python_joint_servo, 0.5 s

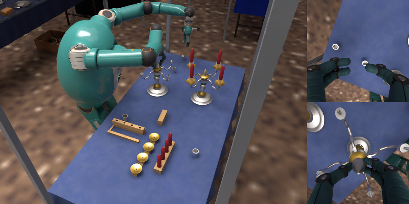R joints 98 19 -73 92 -90 90 68, 363 99 972, 2 1 -100, -90 -43 -2, 21, tips 0 -19 144, 12 20 146, -12 18 146. L joints 76 65 -60 70 -91 92 -63, 545 389 966, 0 0 -100, 12 -99 1, 30, tips 0 24 129, 12 -23 130, -12 -23 130. Torso joints 487. Base. Camera 516 -1295 1883, -10 75 -66, 99 12 -2
right.servo_j([1.708, 0.325, -1.276, 1.610, -1.570, 1.563, 1.179])
right.gripper.move(0.021)
right.move_thumb(0.000, -0.019, 0.144)
right.move_index(0.012, 0.020, 0.146)
right.move_middle(-0.012, 0.018, 0.146)
left.servo_j([1.324, 1.141, -1.054, 1.215, -1.596, 1.603, -1.095])
left.gripper.move(0.030)
left.move_thumb(0.000, 0.024, 0.129)
left.move_index(0.012, -0.023, 0.130)
left.move_middle(-0.012, -0.023, 0.130)
torso.move(0.487)
base.move(0.000, 0.000, 0.000)

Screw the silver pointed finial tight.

right.servo_j([1.702, 0.340, -1.274, 1.623, -1.573, 1.556, 2.267])
right.gripper.move(0.006)
right.move_thumb(0.000, 0.009, 0.130)
right.move_index(0.012, -0.004, 0.137)
right.move_middle(-0.012, -0.004, 0.136)
